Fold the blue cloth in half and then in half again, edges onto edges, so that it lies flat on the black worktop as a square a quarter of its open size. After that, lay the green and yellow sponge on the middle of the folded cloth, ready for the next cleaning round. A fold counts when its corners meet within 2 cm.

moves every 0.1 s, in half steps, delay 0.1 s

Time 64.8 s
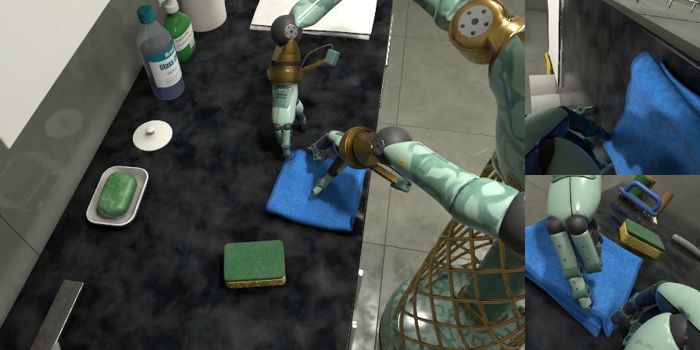C553 R503676401520598494462502408044t512501605i513578605m505537562e546615451 L511672381437577489505490401061t512511603i513411604m506463563e569619320

hold
hold
hold
hold
Ri500501501
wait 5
Ri500500499
hold
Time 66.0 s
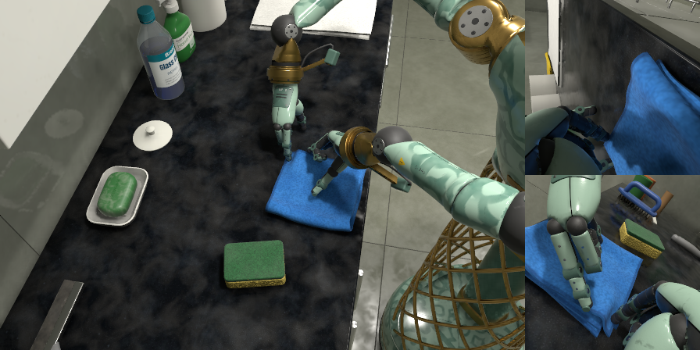C553 R503676401520598493462502408044t513501605i513578606m505537562e546615451 L511672381437577489505490401061t512511603i513411604m506463563e569619320

hold
hold
hold
Ri499500500
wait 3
Ri500499501
hold
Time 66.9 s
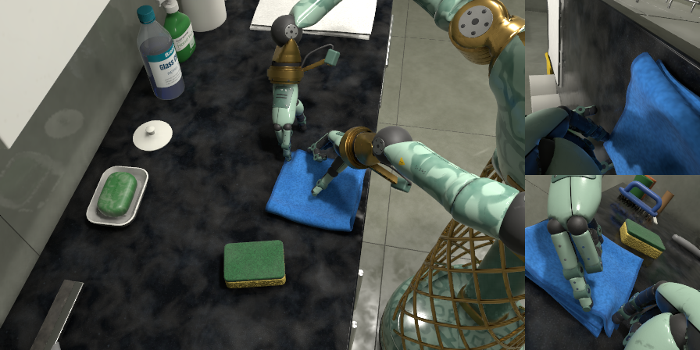C553 R504676401520598494462502408044t513501605i513579605m505537562e546615451 L511672381437576489505490401061t512511603i513411604m506463563e569619320

hold
hold
Ri500499500
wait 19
Ri499499499 L501506503e499528509
L495512504e504550509
L498516503e503542511
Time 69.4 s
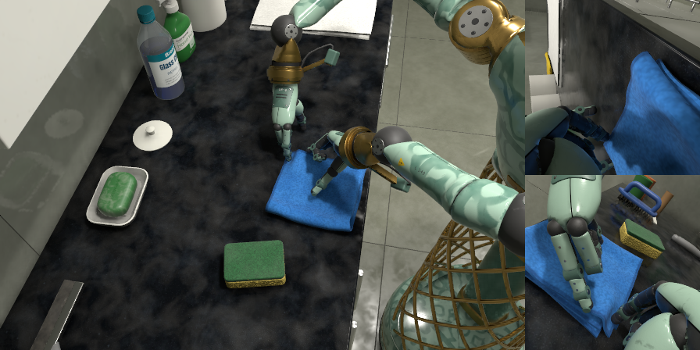C553 R504676401520598493462502408044t513501605i513578605m505537562e546615451 L510672381436576489505490401061t512511603i513411604m506463563e569622320

L503516499e502528508
Ri500499501 L504510500e503520506
L503508499e502514508
L501506498
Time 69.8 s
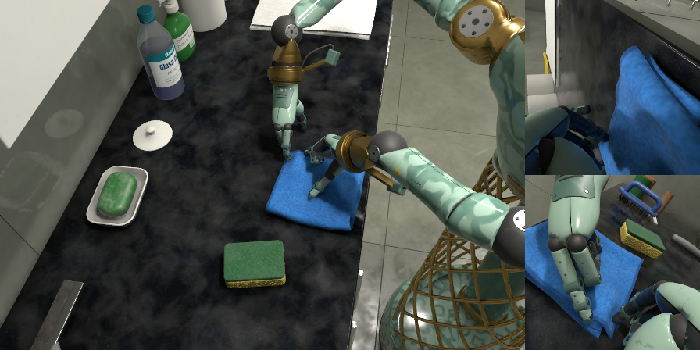C553 R504676401520598494462502408044t513501605i512578605m505537562e546615451 L510675381436577490505490401061t512511603i512411604m506463563e569628320

L500504496
L497504494
Ri501498501 L495504493i503500500
L495504493i503501501
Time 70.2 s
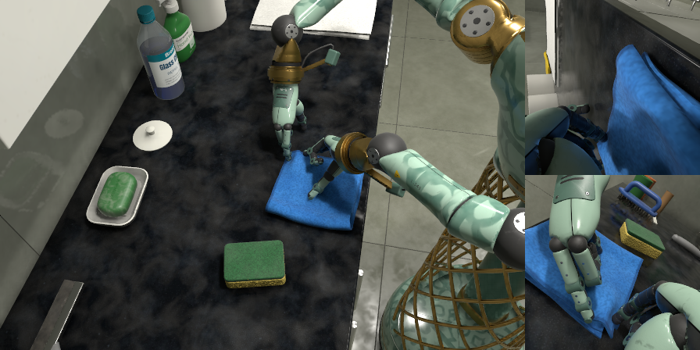C553 R504676401520598494462502408044t513500605i512579605m505537562e546615451 L509675381436576490504491401062t512511603i511410603m506463563e570629320

L496504491
L496504491i503503501
L496504491i503504502
Li503505502
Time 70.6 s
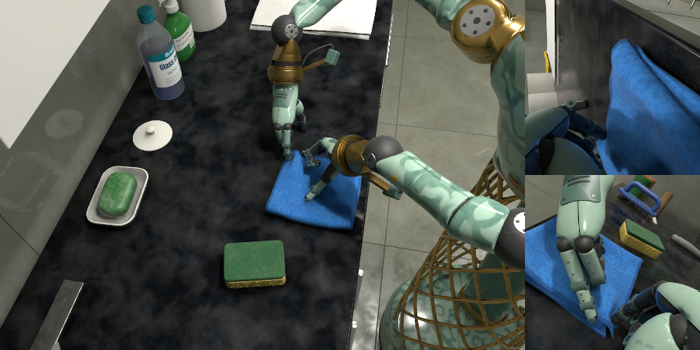C553 R504676401520598493462502408044t513500605i513578606m505537562e546615451 L508676380436576490504491401063t512511603i512408602m506463563e570629320

Ri500498500
Li503506502
Li503506502
Ri500498500
Li504506502
Li504506502
Li504507502
Li503508503
Li503510503
L503504495i503511503
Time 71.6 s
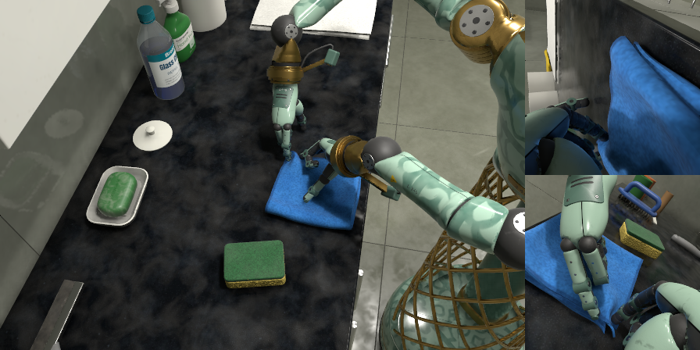C553 R503676401520598493462502408044t512501605i513578605m505537562e546615451 L507675380436576490504491400061t512511603i513411603m506463563e570629320

Ri501498500 Li503512503
Li503511503
Li503511502
Li503509502
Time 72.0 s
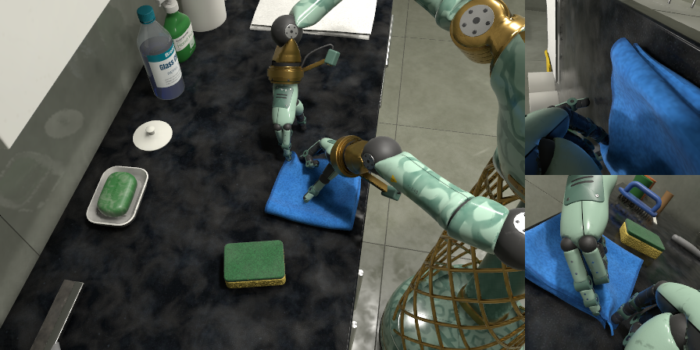C553 R504676401520598493462502408044t512501605i513578605m505537562e546615451 L507675380436576490504491400058t512511603i513417605m506463563e570629320

hold
hold
Ri499497500
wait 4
Ri499498501
hold
hold
hold
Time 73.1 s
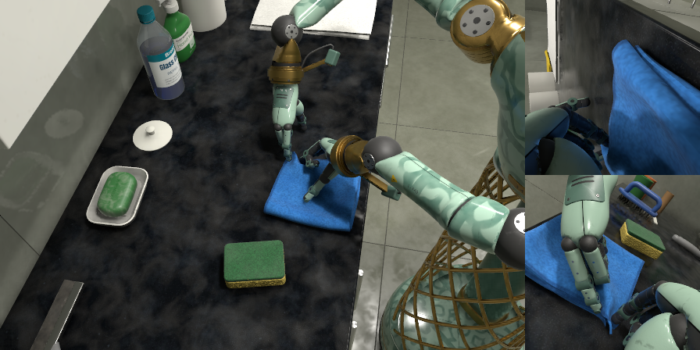C553 R504676401520598493462502408044t513501605i513578605m505537562e546615451 L508675380436576490504491400057t512511603i513419606m506463563e570629320

hold
hold
Ri500497500
hold
hold
Li503507501
Li504507501
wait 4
Ri499498501
hold
hold
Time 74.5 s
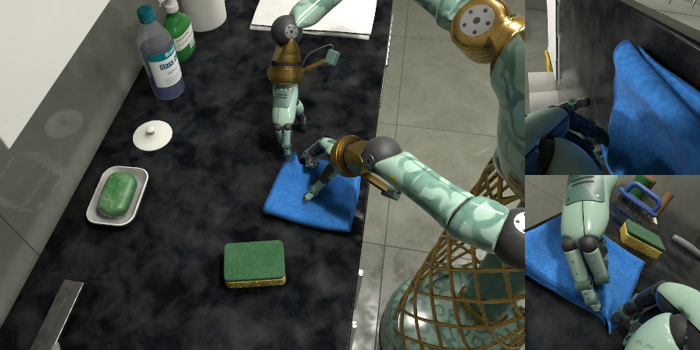C553 R504676401520598493462502408044t512501605i513578606m505537562e546616451 L507675380436576490504491400057t512511603i514420606m506463563e570629320

hold
hold
Ri500498500
hold
Li502506501
Ri499498500
hold
Ri499498499
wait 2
Ri500498500
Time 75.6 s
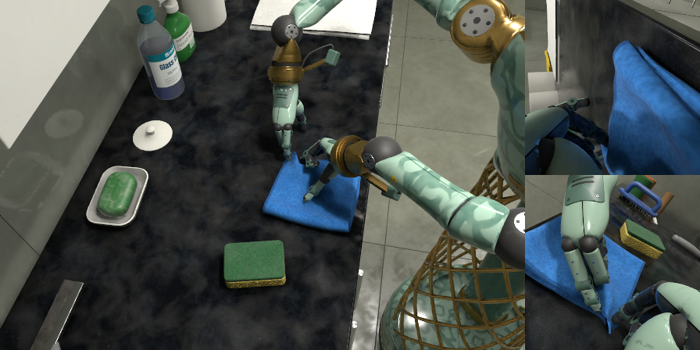C553 R504676401520598493462502408044t512501605i512578605m505537562e546616451 L507675380436576490504491400057t512511603i513420605m506463563e570629320

hold
Ri500498501
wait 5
Ri500497501
hold
Li503506501
hold
hold
Ri500498500 Li503506502
hold
hold
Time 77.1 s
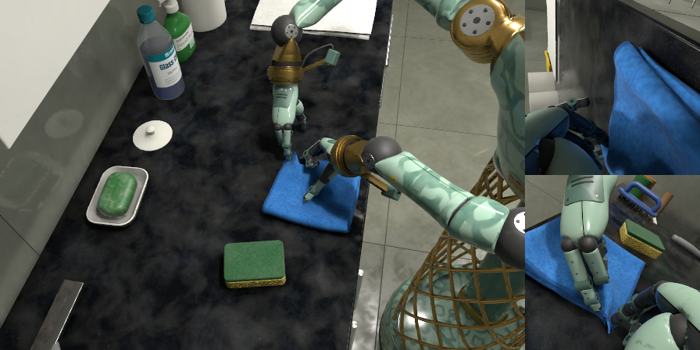C553 R504676401520598493462501408044t512501605i513578606m505537562e546615451 L508675380436576490504491400057t512511603i513420606m506463563e570629320

L500506496
Li503505501
hold
Li503504500
Li503503500
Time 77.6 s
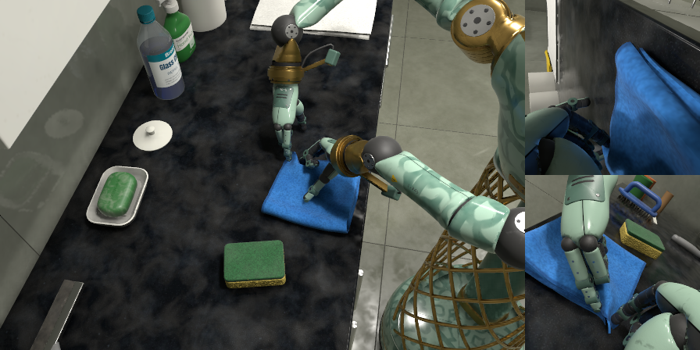C553 R504676401520598493462502408044t512501605i513578606m505537562e546616451 L507675380436576490504491400056t512511603i513421606m506463563e570629320

hold
Ri499498500 Li503503501
Li503504501
hold
hold
Ri500498500 Li502505501
Li502506501
hold
Ri500498500
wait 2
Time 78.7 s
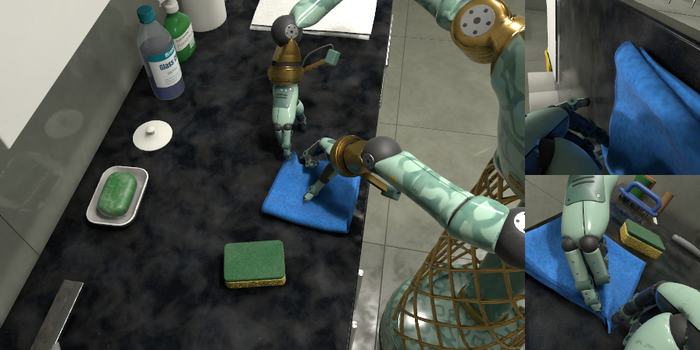C553 R504676401520598494462502408044t512501605i513578605m505537562e546616451 L507675380436576490504491400057t512511603i513420606m506463563e570629320

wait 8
Ri500498501
hold
Ri500497501
hold
hold
hold
R503500499 L503498495
R503496499 L503488495
R503494499i500498500 L502472497i502505501
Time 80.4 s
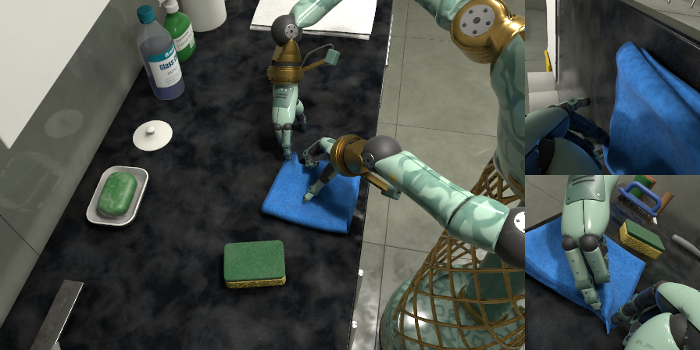C553 R503676401520598494462502408044t513501605i513578606m505537562e546616451 L507675379436577490504491401056t512511603i514422606m506463563e570629320

R504492500 L506458494
R507490500 L521450480502496497500i499493499
R505488499i500502500 L537450461503492490500i498487498e502474457
R502486497499500502500e495498497 L548454445506488485500i497488497e509482441
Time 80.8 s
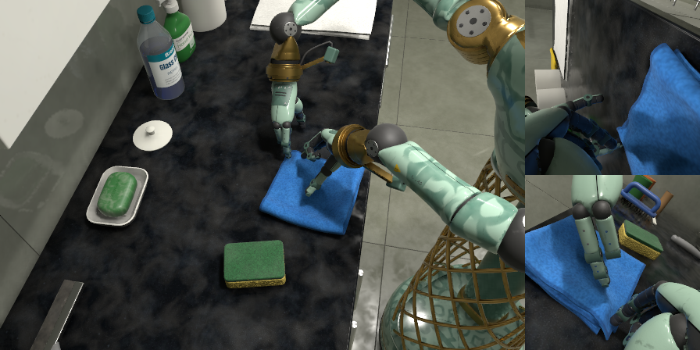C553 R503674401520598494462502408043t512501605i513576606m505537562e546615452 L509666376438578489506491401056t512511603i515421606m506463563e569623317

R499484495497500505500 L555460435508486482500i498493498
R495486493494500506500 L555466430509484480500
R494488494494500506500 L555468430509484477500
R492486493494500506500 L555466430509486477500e534482439
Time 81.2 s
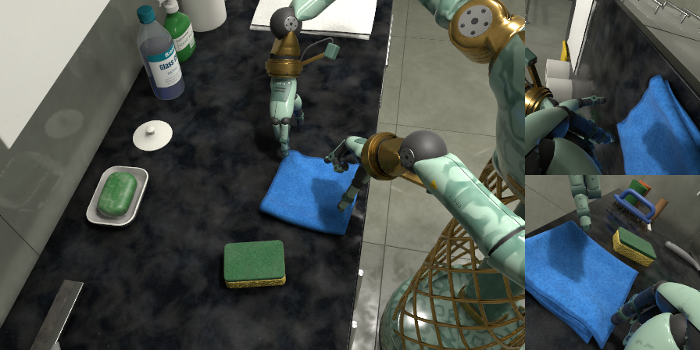C553 R502671399517598491462498408044t512501605i513578606m505537562e547614452 L520657362451586488516496401060t512511603i513413605m506463563e573618301

R492486493494500506500 L557464431508486479500e536490442
R492486493493500505500 L557464431508484479500
R495486493491502507500 L555466430508484479500
R495486493493502508500 L555466430508486479500
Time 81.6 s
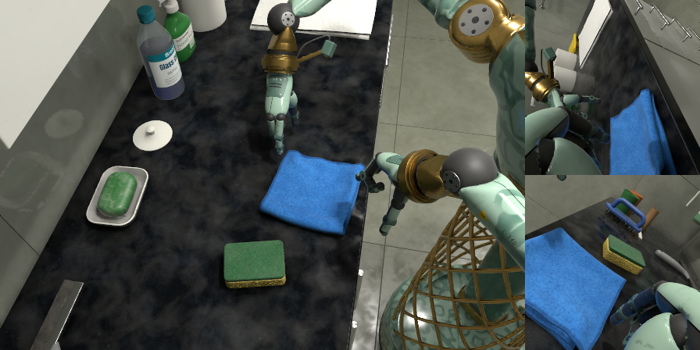C553 R500668398513598486462492408044t512501605i513578606m505537562e547613452 L532650348466593489526499404060t512511603i513413604m506463563e582614287

R493484491494500506500 L554468432508486479500e548494458
R492486493494500506500 L547472439508486482500
R492488493494500506500 L538476451507488483500
R494490494494500506500 L526484467504494489500
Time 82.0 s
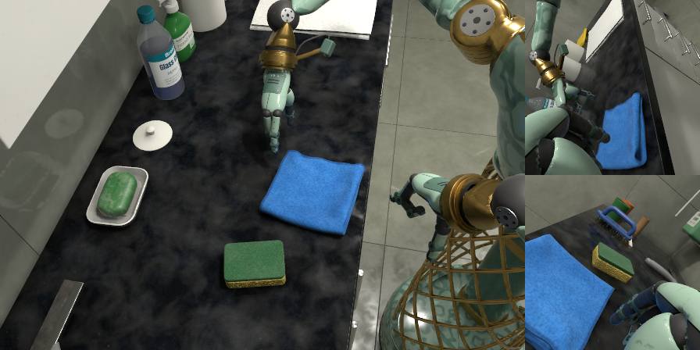C553 R497665396509598481462486409044t512501605i513578606m505537562e547614452 L543643334479598492536500407060t512511603i513413604m506463563e594612277

R498492496495500504500 L517490480501496494500
hold
R503498499 L505500499501500498500
R503498499
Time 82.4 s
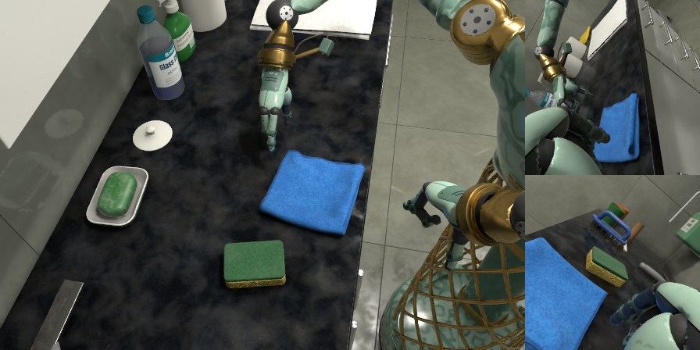C553 R496664395507597479462483409044t512501605i513578606m505537562e547614452 L546641330484598493538500408060t512511603i513413604m506463563e598611275

L504500498
hold
hold
hold
hold
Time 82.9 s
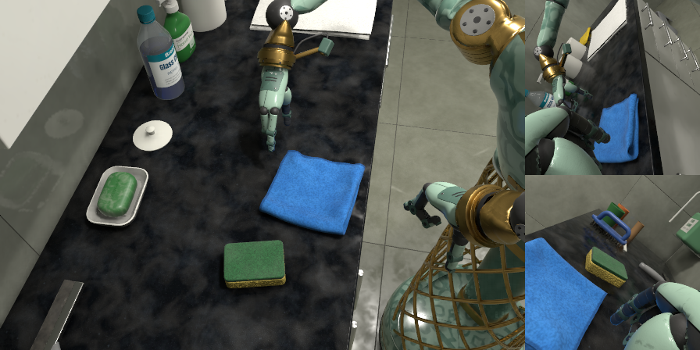C553 R496664395507597479462483409044t512501605i513578606m505537562e547614452 L546641330484599494538500408060t512511603i513413604m506463563e598611275

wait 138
R503500499499498502500t500498500i500502500
R499502497498492508500t500492500i500508499
R497504498496484514500
R493508496492474521500
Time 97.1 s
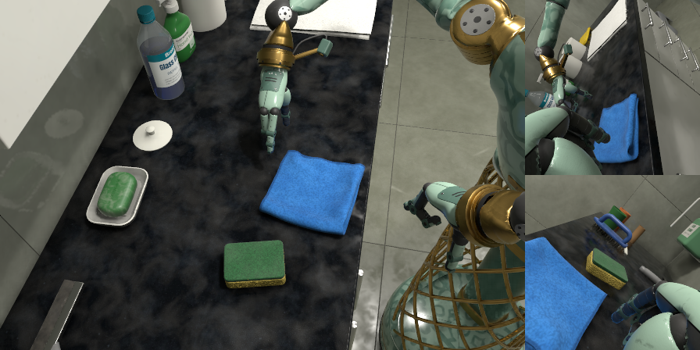C553 R496664395504597478467480408052t512496605i513583605m505537562e547614452 L546641330484599494538500408060t512511603i513413604m506463563e598611275

R488512493490464529500
R483514493487458534500
R482514494488456537500
R482514494487454539500
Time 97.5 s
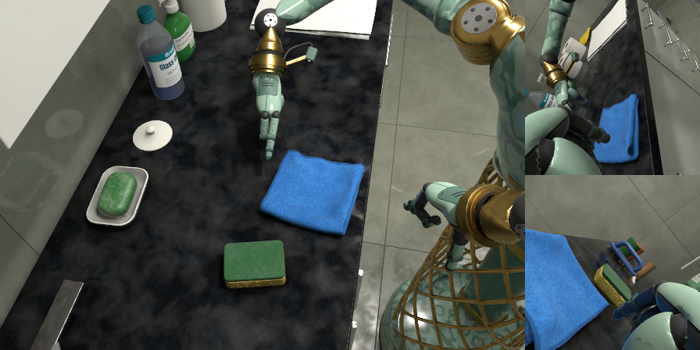C553 R492667394490594469498468405055t512493604i513585605m505537562e543618450 L546641330484599494538500408060t512511603i513413604m506463563e598611275

R483516493487454539500
R485514494489458535500
R489510496491466527500
R493508496493476519500
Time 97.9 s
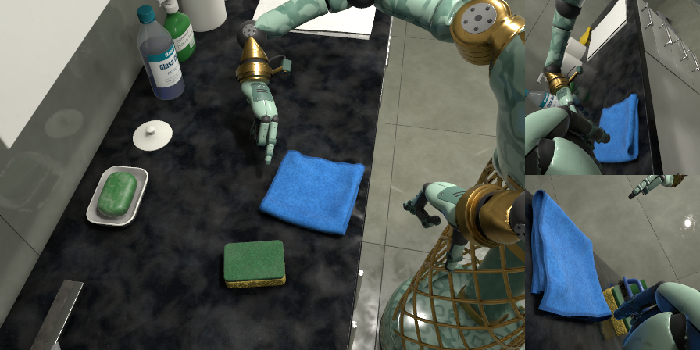C553 R487670392479587455537464414055t512493604i513585605m505537562e536624444 L546641330484599494538500408060t512511603i513413604m506463563e598611275

R498504496496486514500
R501500498
R503500499501498503500
hold
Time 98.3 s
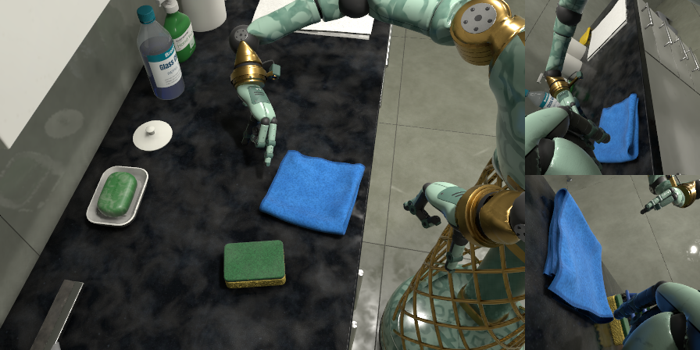C553 R485671391476584450548465419055t512493604i513585605m505537562e534626441 L546641330484599494538500408060t512511603i513413604m506463563e598611275

hold
hold
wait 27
R507498500501506494500
R511498497505514487500
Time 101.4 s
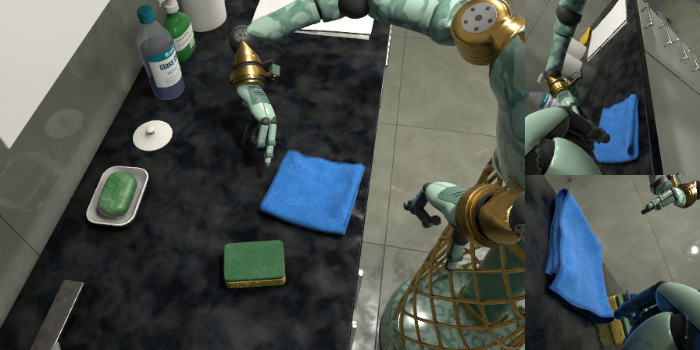C553 R485671391477584451547466419055t512493604i513585605m505537562e533627440 L546641330484599494538500408060t512511603i513413604m506463563e598611275

R514498496508524479500
R516498496511532474500
R519498495512538468500
R521498496514542464500
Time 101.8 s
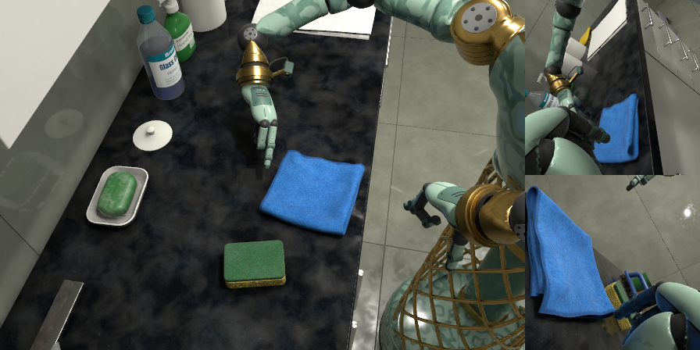C553 R488671391483590461524465409055t512493604i513585605m505537562e536624444 L546641330484599494538500408060t512511603i513413604m506463563e598611275

R521500496515542462500
R519500495514544460500
R519500495514544460500
R518500497513544461500
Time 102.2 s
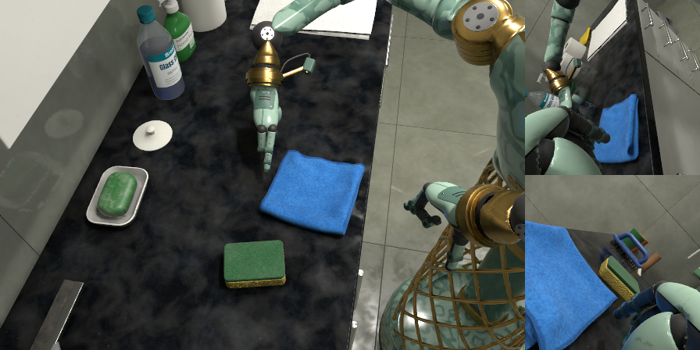C553 R492671391500597474484475405055t512493604i513585605m505537562e540621447 L546641330484599494538500408060t512511603i513413604m506463563e598611275

R518500497513542461500
R518500497512540463500
R515504497510534471500
R513512498508524479500
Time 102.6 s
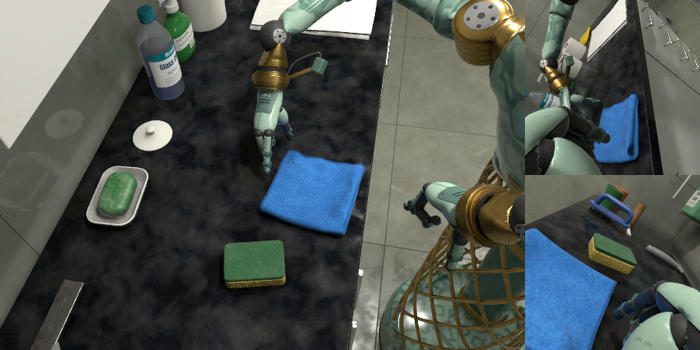C553 R496671391519596481452493413055t512493604i513586605m505537562e542619449 L546641330484599494538500408060t512511603i513413604m506463563e598611275

R508518498504512489500
R505518499502504497500
R508514498
R514508496500500500500
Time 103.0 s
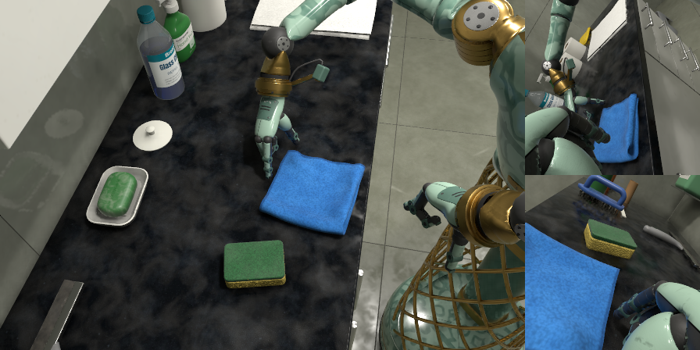C553 R497675390525595482444499417055t512493604i513586605m505537562e541620448 L546641330484599494538500408060t512511603i513413604m506463563e598611275

R516504496
R518500497
R518500497
R515500497
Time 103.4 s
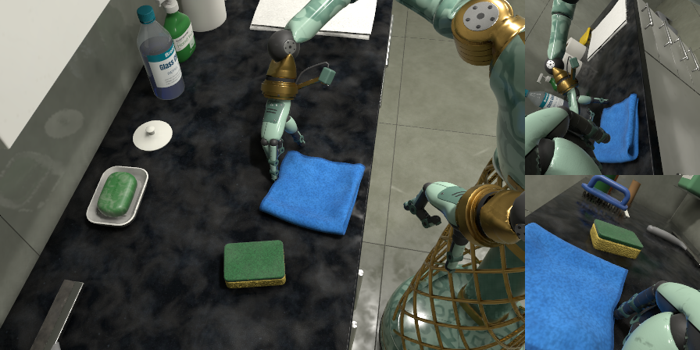C553 R500676390525595482444499417055t512493604i513586605m505537562e542619449 L546641330484599494538500408060t512511603i513413604m506463563e598611275

R511504497
R505506499
hold
R504502500
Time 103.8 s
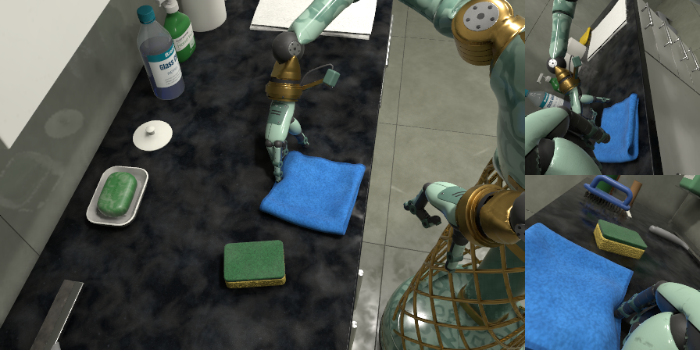C553 R501677390525595482444499417056t513493604i513586605m505537562e543619450 L546641330484599494538500408060t512511603i513413604m506463563e598611275

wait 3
Ri500499500
hold
hold
Ri500498500
hold
hold
Ri500497501
R503500499i500495501
Ri500493502
Ri500493502
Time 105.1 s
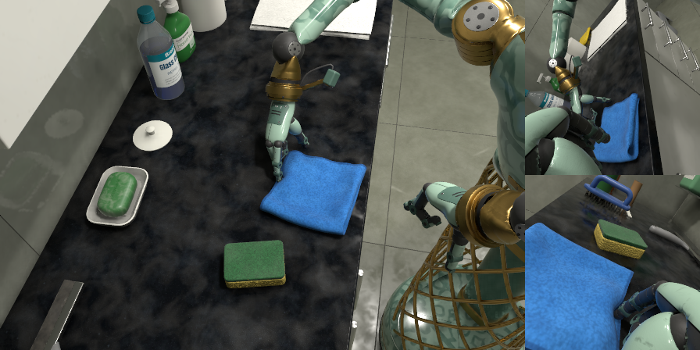C553 R501677390525595482444499417055t513493604i513584605m505537562e543619450 L546641330484599494538500408060t512511603i513413604m506463563e598611275

Ri500493502
Ri500492501
hold
Ri500494501
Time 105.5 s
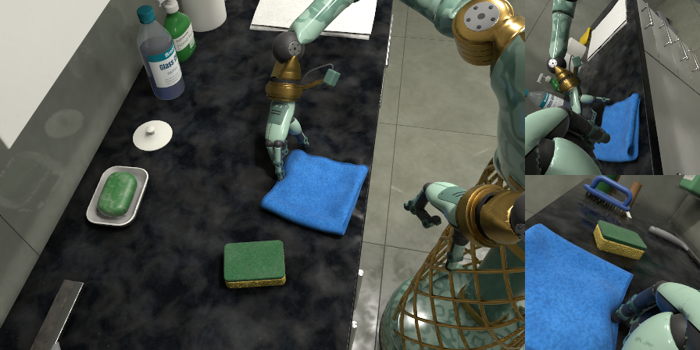C553 R501676389525595482444498417052t513493604i513579606m505537562e543619450 L546641330484599494538500408060t512511603i513413604m506463563e598611275

Ri500495501
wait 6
Ri499496500
hold
Ri499497500
hold
hold
hold
R503504499t500508500i500496500
R500506496t500513500i500499499
R500506496
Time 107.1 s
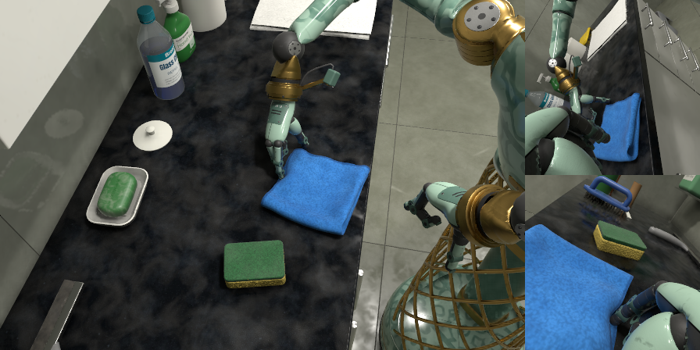C553 R501676389525595481444498417049t513495605i513576606m505537562e543619450 L546641330484599494538500408060t512511603i513413604m506463563e598611275

R500506493t500505500i500498499
R498506492t499504501i499500500
R498506492t500507501i500495501
R498506492t499513500i500492500m500500497
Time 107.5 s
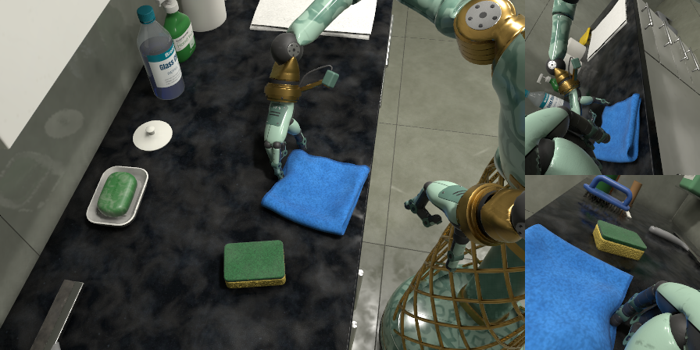C553 R501677389525595482444499417043t514499604i513574605m505537562e542620449 L546641330484599494538500408060t512511603i513413604m506463563e598611275

R498506492
R500506493i500494500
R500506496t499509500i500494500m500500497 L502500501
Ri500496500
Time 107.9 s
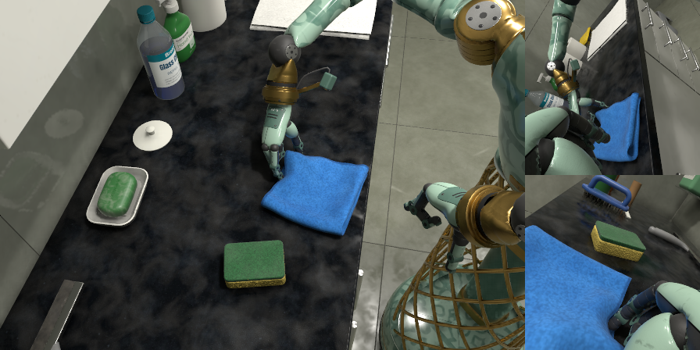C553 R500676387525595482444499417032t514508604i513568605m505537559e541620448 L546641330484599494538500408060t512511603i513413604m506463563e598611275

Rm500500497
Rt499504500m500500499
R504506498
Ri499499500m500500502
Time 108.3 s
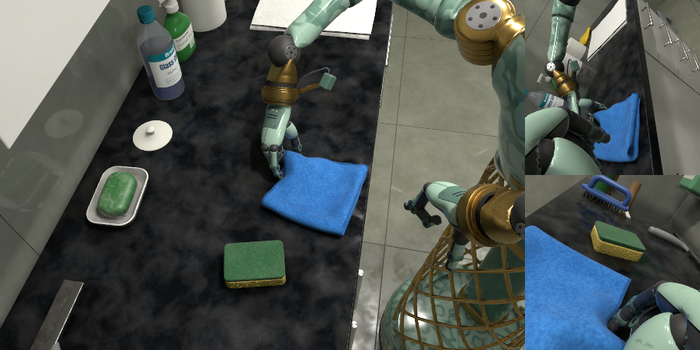C553 R500676387525595482444499417028t514510605i513566605m505537556e541620448 L546641330484599494538500408060t512511603i513413604m506463563e598611275

Rt499503500
Rm500500503
hold
Rt499502500
Rm500500501
hold
Rm500500501
L503500499
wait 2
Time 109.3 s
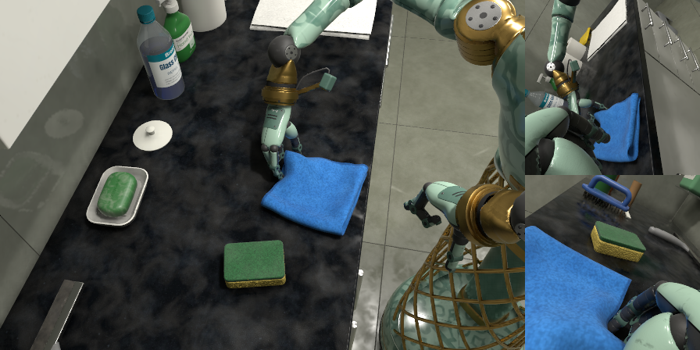C553 R500676387525595482444499417028t513510605i513566605m505537561e541620448 L546641330484599494538500408060t512511603i513413604m506463563e598611275

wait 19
R504504500496502502500
R503502502491506507500
R503500502488508509500
R503500502490512508500
